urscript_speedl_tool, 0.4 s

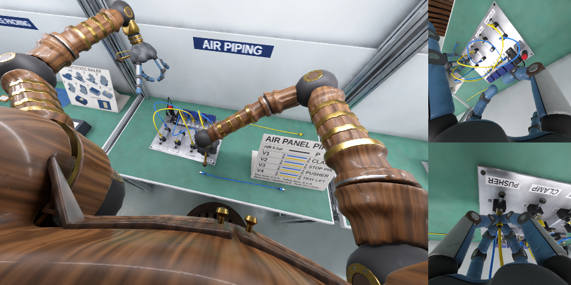R -32 784 431, 3 92 38, -65 -27 71, 8, tips 0 -14 177, 14 0 177, 0 13 177, -14 -1 177. L -315 518 691, 20 95 -23, -94 25 22, 21, tips 0 20 163, 146 0 157, 0 -20 162, -146 0 158. Base. Camera 872, 0 86 50, 100 0 0

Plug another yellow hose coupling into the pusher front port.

speedl(in_tool([0.007, -0.009, 0.026, 0.00, 0.00, 0.00]), a=5) # right
rq_move(255) # right
set_thumb([0.000, 0.000, 0.000]) # right
set_index([0.000, 0.000, 0.000]) # right
set_middle([0.000, 0.000, 0.000]) # right
set_ring([0.000, 0.000, 0.000]) # right
speedl(in_tool([0.001, -0.001, 0.000, 0.00, 0.00, 0.00]), a=5) # left
rq_move(228) # left
set_thumb([0.000, 0.000, 0.000]) # left
set_index([0.000, 0.000, 0.000]) # left
set_middle([0.000, 0.000, 0.000]) # left
set_ring([0.000, 0.000, 0.000]) # left
set_base([0.000, 0.000, 0.000])
